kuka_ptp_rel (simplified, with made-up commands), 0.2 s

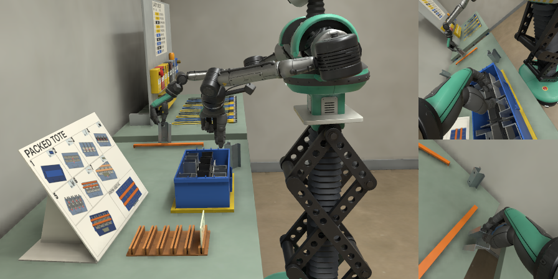R joints 55 48 -53 68 60 -50 7, 629 -351 93, 1 -1 -100, 99 12 1, 0, tips 15 39 124, 27 49 125, 7 52 125, -10 40 64, -22 40 57. L joints 48 90 -58 118 122 -63 -69, 334 278 169, -3 -3 -100, -9 100 -3, 23, tips 15 -28 124, 24 -66 125, 6 -66 125, -10 -40 66, -21 -39 59. Torso joints 356. Base. Camera 278 1549 507, 7 -97 -25, -100 -6 -4

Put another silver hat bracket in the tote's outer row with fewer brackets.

R: PTP_REL {A1 1.54, A2 1.10, A3 0.81, A4 2.16, A5 0.30, A6 -3.00, A7 0.64}
R: SET_thumb({thumb_x 1.1, thumb_y 4.9, thumb_z -4.2})
R: SET_index({index_x -0.3, index_y -2.1, index_z -2.0})
R: SET_middle({middle_x -0.4, middle_y -3.0, middle_z -1.8})
R: SET_ring({ring_x 0.0, ring_y 0.0, ring_z -1.8})
